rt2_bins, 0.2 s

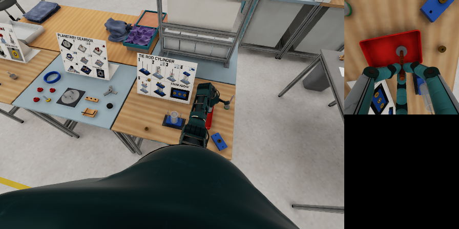R 611 -92 951, 0 0 -100, -73 68 0, 5, tips 0 -10 151, 10 6 152, -9 5 152. Base. Camera 95 14 1720, 48 11 -87, 21 -98 0

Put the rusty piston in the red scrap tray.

0 128 128 124 128 128 128 215 128 128 128 128 128 128 128 128 128 128 128 128
